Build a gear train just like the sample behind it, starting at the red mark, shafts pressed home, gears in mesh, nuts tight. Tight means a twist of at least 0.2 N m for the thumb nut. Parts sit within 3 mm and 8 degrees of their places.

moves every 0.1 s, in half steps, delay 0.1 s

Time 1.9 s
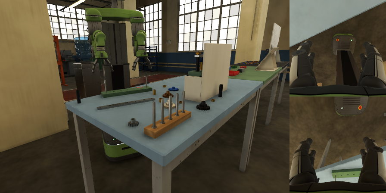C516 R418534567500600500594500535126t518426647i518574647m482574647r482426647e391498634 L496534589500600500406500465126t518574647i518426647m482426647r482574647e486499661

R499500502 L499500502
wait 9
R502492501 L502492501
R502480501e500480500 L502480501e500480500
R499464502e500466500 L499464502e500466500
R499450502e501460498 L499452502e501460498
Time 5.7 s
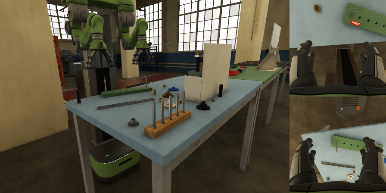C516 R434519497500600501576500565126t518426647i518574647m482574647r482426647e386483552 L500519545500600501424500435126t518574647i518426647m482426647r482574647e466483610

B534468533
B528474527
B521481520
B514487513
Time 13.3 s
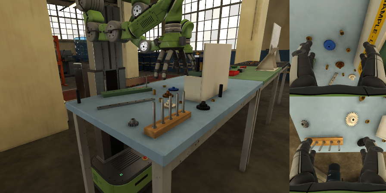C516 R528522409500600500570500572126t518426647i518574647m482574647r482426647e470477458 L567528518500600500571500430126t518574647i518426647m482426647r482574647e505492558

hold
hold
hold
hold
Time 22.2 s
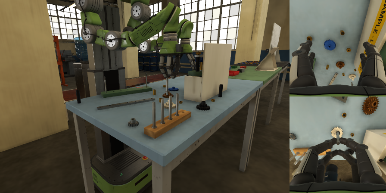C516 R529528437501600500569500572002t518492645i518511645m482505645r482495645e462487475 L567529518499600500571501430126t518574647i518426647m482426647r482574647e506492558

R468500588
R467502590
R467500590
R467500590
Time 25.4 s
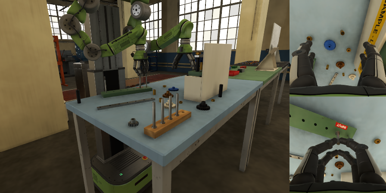C516 R496536512501600500570499572002t518493645i518511645m482505645r482495645e426499492 L567529518500600500571500430126t518574647i518426647m482426647r482574647e506492558

hold
R499502502
R499506502
R497506500
R497506500
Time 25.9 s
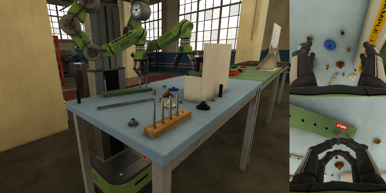C516 R496537512501600500570499572002t518493645i518511645m482505645r482495645e425500492 L567529518499600500571500430126t518574647i518426647m482426647r482574647e506492558

R499506502
R499508502
R497508500
R498506499
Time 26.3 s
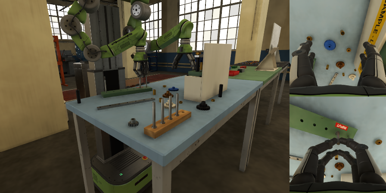C516 R496538512501600500570499572002t518493645i518511645m482505645r482495645e425501492 L567529518499600500571500430126t518574647i518426647m482426647r482574647e506492558

R498504499
hold
hold
R499502502
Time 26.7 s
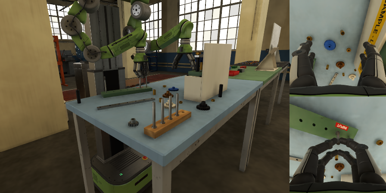C516 R496539512501600500570499572002t518493645i518511645m482505645r482495645e425502492 L567529518499600500571500430126t518574647i518426647m482426647r482574647e506492558

R499506502
R497508500e496498499
R497510500
R497512500
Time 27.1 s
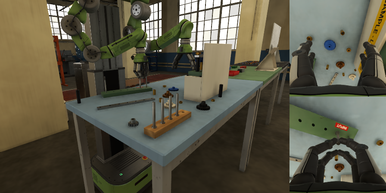C516 R496540512501600500570499572002t519493644i518511645m482505645r482495645e425501492 L567528518500600500571500430126t518574647i518426647m482426647r482574647e506491558

R498514499
hold
Rt500527483
hold
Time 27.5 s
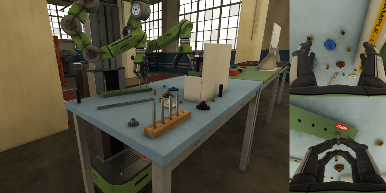C516 R495541513500600501570499572000t519498642i518506644m482505645r482495645e425502492 L566528518500600500571500430126t518574647i518426647m482426647r482574647e506492558

hold
Rt499520487
hold
Rt499495505i500506503m500499502r500501502
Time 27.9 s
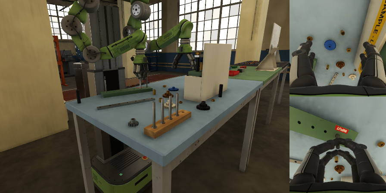C516 R495542513501600501570499572000t519499642i518506643m482505645r482495645e424502492 L567528518500600500572500430126t518574647i518426647m482426647r482574647e506492558

hold
Rt499496504
R501498498t499501500i500494498m500492496r500508496
R499494502t499515492i500476488m500474485r500526485
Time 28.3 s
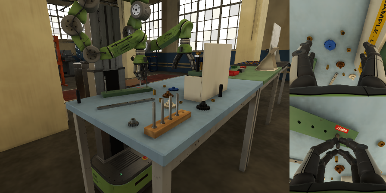C516 R495542513501600500570499572000t519494646i518509645m482506647r482494647e424502492 L567528518500600500571500430126t518574647i518426647m482426647r482574647e506492558

R497486500t500525483i500462475m500461471r500539471
R500476500t500527480i500463472m500458466r500542466
R501468498499500502500t500526481
R502468497t499526482i500465474
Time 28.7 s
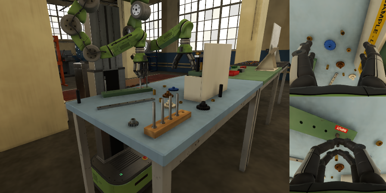C516 R495538513501600500570500572000t519498644i518504643m482505646r482495646e425500492 L567528518500600500571500430126t518574647i518426647m482426647r482574647e506491558

R506476492499500502500
R508488489
R507496490t500525483i500466475m500459468r500541468
R505498494t500525482i500465474m500459467r500541467
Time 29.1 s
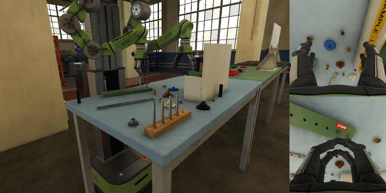C516 R497535511500600500570501572000t518498644i518504643m482505646r482495646e427497492 L567529518499600500571500430126t518574647i518426647m482426647r482574647e506491558

hold
hold
hold
R497502500
R496506502
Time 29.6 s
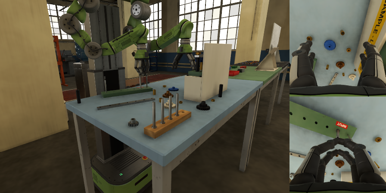C516 R497534511500600499570501572000t518498644i518504643m482505646r482495646e427497492 L567529518499600500571500430126t518574647i518426647m482426647r482574647e506491558

R498508503
R499508502e496498499
R497512500t500523485i500469479m500462472r500538472
R497514500t500519489i500474484m500467478r500533478
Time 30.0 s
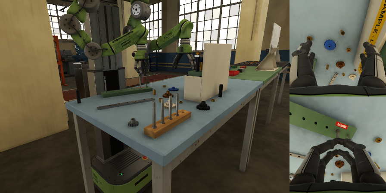C516 R497535511500600500570500572000t518497644i518503643m482505646r482495646e427497492 L567528518500600500571500430126t518574647i518426647m482426647r482574647e506491558

R499518502t500515492i500479489m500472483r500528483
R499520502t500511495i500485493m500478488r500522488
R497522500t500507497i500491496m500484492r500516492
Rt500503500i500498500m500490496r500510496
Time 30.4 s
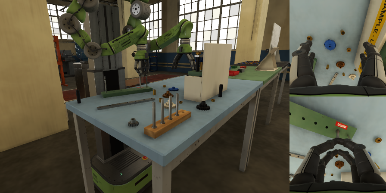C516 R497536511500600501570500572000t518496644i518503643m482505647r482495647e427497492 L566528518500600500571500430126t518574647i518426647m482426647r482574647e506491558

Rr500509496
Rt500503500m500490496r500510496
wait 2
R497514500
R497506500
R497500500
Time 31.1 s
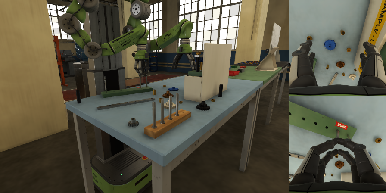C516 R497535511499600500570500572000t518496645i518504644m482506647r482494647e427497492 L567529518500600500571500430126t518574647i518426647m482426647r482574647e506491558

R497496500t500503499
Rt500499499i500501500m500495497r500505497
Rt500492500i500507501m500505498r500495498
R497498500t500488501i500512502m500511499r500489499
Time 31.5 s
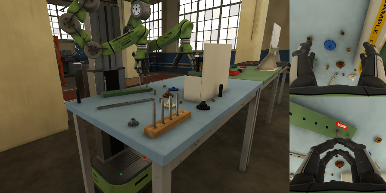C516 R497535511500600500570501572000t518492645i518508645m482507646r482493646e427497492 L567528518499600500572500430126t518574647i518426647m482426647r482574647e506491558

Rt500489501m500511500r500489500
hold
hold
hold
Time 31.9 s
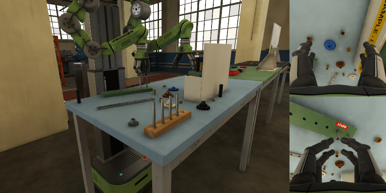C516 R497535511500600499570501572018t518483646i518517646m482517647r482483647e427497492 L567528518499600500571500430126t518574647i518426647m482426647r482574647e506491558

hold
R497508500
R497516500
R499520502
R499518502
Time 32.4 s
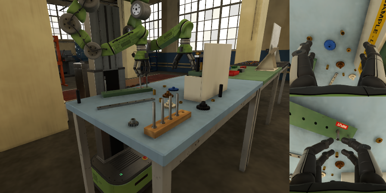C516 R497537511500600500570501572018t518483646i518517647m482517647r482483647e426498492 L567528518500600500571500430126t518574647i518426647m482426647r482574647e506491558

R498510503
R496504502
hold
R498500499
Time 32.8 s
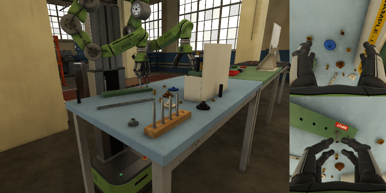C516 R497539511500600500570500572018t518483646i518517647m482517647r482483647e426499492 L567529518499600500571500430126t518574647i518426647m482426647r482574647e506491558

hold
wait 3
Rt500504500i500495500m500495500r500505500
hold
Rt500504500i500495500m500495500r500505500
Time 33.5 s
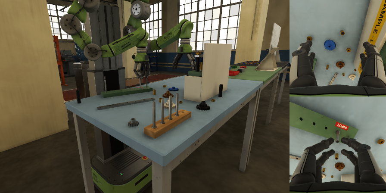C516 R497539511500600499570501572011t518486646i518513647m482514647r482486647e426499492 L567529518499600500571500430126t518574647i518426647m482426647r482574647e506491558

Rt500504500i500495500m500495500r500505500
Rt500504500i500495500m500495500r500505500
Rt500504500i500498500m500495500r500505500
Rt500499500i500500499m500495500r500505500
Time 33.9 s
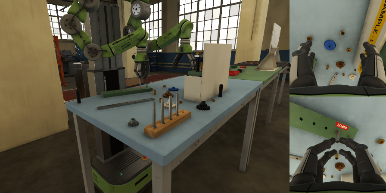C516 R497539511500600500570501572007t518488647i518511647m482508647r482492647e426499492 L567529518499600500571500430126t518574647i518426647m482426647r482574647e506491558

R496500502t500501500i500498499m500497500r500503500
Rt500504498i500492497m500496498r500504498
Rt500505498
R499498502t500505498m500496498r500504498
R497496500i500493498
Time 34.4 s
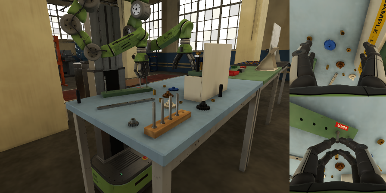C516 R497539511500600499570501572006t518488647i518511647m482507646r482493646e426499492 L567529518499600500571500430126t518574647i518426647m482426647r482574647e506491558

R497494500
hold
R499492502
hold
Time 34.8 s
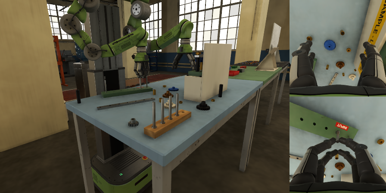C516 R497538511500600499570501572006t518489647i518511647m482507646r482493646e426499492 L567529518499600500571500430126t518574647i518426647m482426647r482574647e506491558

R497494500
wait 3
Rt500502499i500496498m500498499r500502499
Rt500501500i500500501m500499500r500501500
Rt500499500i500501500m500501500r500499500
Rt500498500i500502500m500502500r500498500
Rt500497500i500502499m500503500r500497500
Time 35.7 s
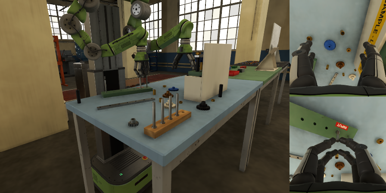C516 R497538511500600499570500572009t518487647i518513648m482508646r482492646e426498492 L567529518499600500571500430126t518574647i518426647m482426647r482574647e506491558

Rt500497500i500503500m500503500r500497500
Rt500494500i500506499m500509500r500491500
Rt500496499
Ri500503499m500507500r500493500
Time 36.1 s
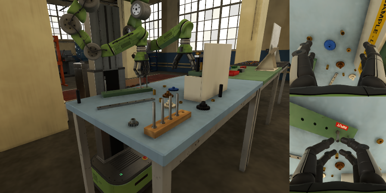C516 R497538511500600499570501572019t518482647i518517647m482514646r482486646e426498492 L567529518499600500571500430126t518574647i518426647m482426647r482574647e506491558

hold
R499492502
R499480502
R500468493
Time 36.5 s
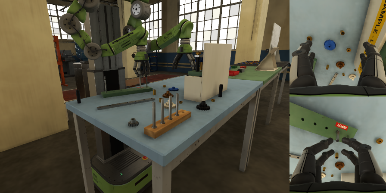C516 R497535511500600500570500572020t518481646i518518647m482518646r482482646e427497492 L567529518499600500571500430126t518574647i518426647m482426647r482574647e506491558

R504458481
R510464460
R517482433
R521496414
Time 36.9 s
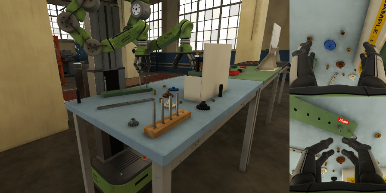C516 R500529500500600500570500572020t518481646i518518647m482518646r482482646e428492493 L567529518500600500571500430126t518574647i518426647m482426647r482574647e506491558

R523498405500500500500
R523500405
R523502405
R523500405
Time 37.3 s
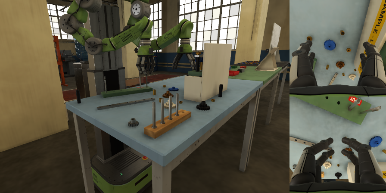C516 R504529482499600501570500572020t518481646i518518647m482518646r482482646e433491492 L567529518500600500571500430126t518574647i518426647m482426647r482574647e506491558

R523498405
R524498406
R524500406
R523500405
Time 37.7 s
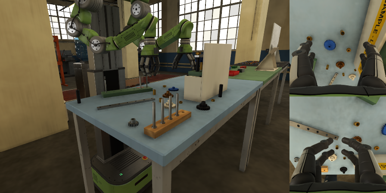C516 R511530459499600501570500572020t518481646i518518647m482518646r482482646e442490488 L567529518500600500571500430126t518574647i518426647m482426647r482574647e506491558

R523498405
R523498405
R524498403
R524498403
